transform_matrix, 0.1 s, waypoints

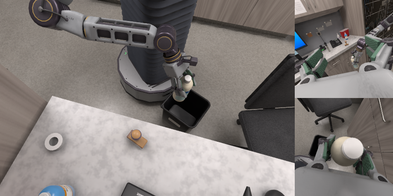R 546 -170 813, 52 20 -83, 37 -93 1, 59. L 475 119 1168, 26 -96 -7, -96 -26 -3, 112. Camera 787 -483 1458, -38 21 -90, 48 88 0
right matrix: 0.770 0.373 0.517 0.546 0.316 -0.928 0.197 -0.170 0.554 0.012 -0.833 0.813; gripper: 0.059
left matrix: -0.006 -0.964 0.264 0.475 -0.077 -0.263 -0.962 0.119 0.997 -0.026 -0.073 1.168; gripper: 0.112

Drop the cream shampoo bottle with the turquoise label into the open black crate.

right matrix: 0.727 0.481 0.490 0.539 0.407 -0.876 0.257 -0.120 0.553 0.013 -0.833 0.733; gripper: 0.050
left matrix: -0.007 -0.964 0.264 0.474 -0.076 -0.263 -0.962 0.118 0.997 -0.027 -0.071 1.168
